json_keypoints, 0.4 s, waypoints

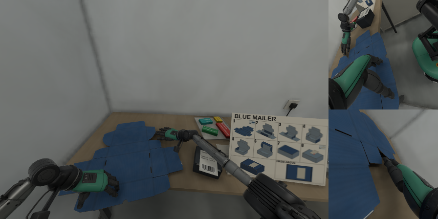R 684 -94 732, 29 5 -96, 63 74 23, 27, tips 55 104 75, 27 143 97, 5 150 107, -17 145 97, -40 123 85. L 373 207 794, -3 13 -99, -30 94 14, 96, tips 15 11 124, 21 -104 125, 4 -104 125, -13 -105 122, -28 -103 103. Base. Camera 165 -9 1289, 86 -9 -50, -9 -100 2
{"right": {"points": [649.3, -100.0, 846.9, 669.2, -111.9, 726.8, 699.0, -76.6, 737.6], "thumb": [55.2, 104.0, 74.6], "index": [26.7, 142.9, 97.3], "middle": [4.8, 149.9, 106.5], "ring": [-17.4, 145.0, 97.3], "little": [-39.6, 123.2, 84.8]}, "left": {"points": [376.4, 191.4, 912.7, 355.2, 262.1, 801.7, 390.5, 152.7, 785.9], "thumb": [15.1, 10.5, 123.5], "index": [20.9, -104.5, 124.7], "middle": [4.0, -104.4, 125.1], "ring": [-13.1, -105.3, 121.8], "little": [-27.9, -103.3, 102.8]}, "base": [0.0, 0.0, 0.000]}

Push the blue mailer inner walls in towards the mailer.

{"right": {"points": [649.8, -100.5, 846.6, 669.6, -112.3, 726.5, 699.5, -76.9, 737.4], "thumb": [55.4, 104.4, 74.7], "index": [26.8, 142.6, 97.1], "middle": [4.8, 153.1, 102.3], "ring": [-17.4, 145.1, 97.2], "little": [-39.6, 123.1, 85.3]}, "left": {"points": [454.3, 174.1, 921.2, 458.5, 234.4, 802.4, 468.2, 118.9, 800.7], "thumb": [15.1, 9.9, 123.6], "index": [20.8, -104.5, 124.8], "middle": [3.9, -105.1, 125.2], "ring": [-12.1, -105.3, 121.8], "little": [-27.8, -103.5, 102.9]}, "base": [0.0, 0.2, 0.000]}
